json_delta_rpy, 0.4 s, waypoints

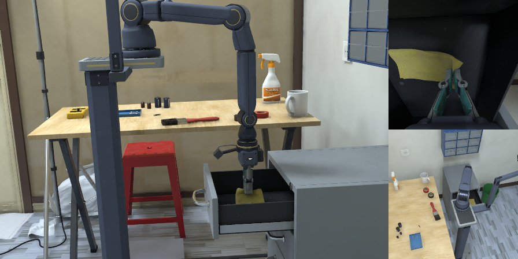R 430 -146 576, 0 0 -100, 0 100 0, 3. Camera 206 -1477 1090, 5 97 -23, 100 -6 -4

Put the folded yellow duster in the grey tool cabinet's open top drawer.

{"arm": {"position": {"x": 0.3, "y": 21.4, "z": -17.1}, "rotation": {"roll": 0.0, "pitch": -0.1, "yaw": 0.6}, "grip": 0.00}}
